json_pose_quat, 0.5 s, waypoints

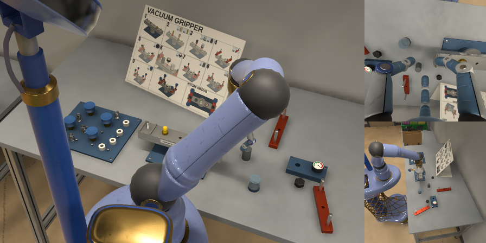R 383 -176 161, 1 1 -100, 64 77 1, 48, tips 0 -33 147, 28 16 146, -28 16 147. Base. Camera -602 -137 1145, 73 9 -68, 13 -99 1
{"arm": {"position": [0.383, -0.176, 0.161], "rotation": [0.005, 0.340, 0.941, 0.005], "gripper": 0.048, "thumb": [0.000, -0.033, 0.147], "index": [0.028, 0.016, 0.146], "middle": [-0.028, 0.016, 0.147]}, "base": [0.000, 0.000, 0.000]}

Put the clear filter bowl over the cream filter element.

{"arm": {"position": [0.352, -0.240, 0.111], "rotation": [0.008, 0.340, 0.940, 0.003], "gripper": 0.056, "thumb": [0.000, -0.035, 0.147], "index": [0.031, 0.018, 0.146], "middle": [-0.031, 0.018, 0.147]}}
